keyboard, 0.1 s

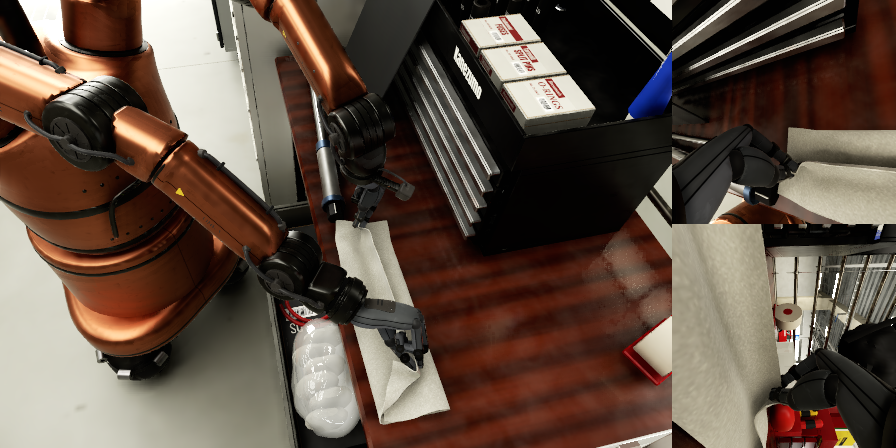R 114 660 259, 36 71 -61, 92 -37 12, 0, tips 11 35 105, 15 44 106, 5 38 53, -8 36 47. L 49 669 503, -24 89 -39, -43 -46 -78, 0, tips 6 -38 103, 15 -39 104, 5 -38 53, -8 -37 47. Camera 1417, 1 80 60, 100 -1 0

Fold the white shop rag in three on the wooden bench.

R> d2 f2 L> d1 f2 w1
